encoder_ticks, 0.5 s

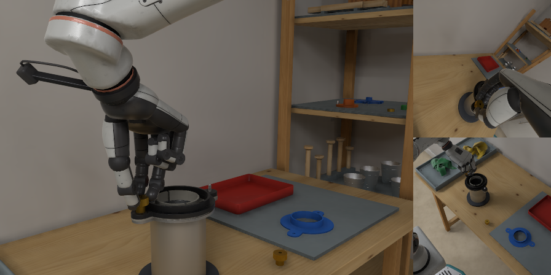R joints -37 22 89 -67 95 81, 593 231 188, 0 -3 -100, 48 -88 3, 18, tips 22 47 175, 34 86 177, 9 86 176, -14 60 80, -31 60 72. Torso joints 505. Base. Camera 27 574 404, 74 -64 -18, -65 -76 0
1621,2297,3066,1282,3125,2973,18,22,47,175,34,86,177,9,86,176,-14,60,80,-31,60,72,505,0,0,2048

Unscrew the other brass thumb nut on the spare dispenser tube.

1691,2107,3317,1437,2585,2704,3,24,67,169,32,78,174,9,78,173,-14,61,80,-31,60,72,505,0,0,2048
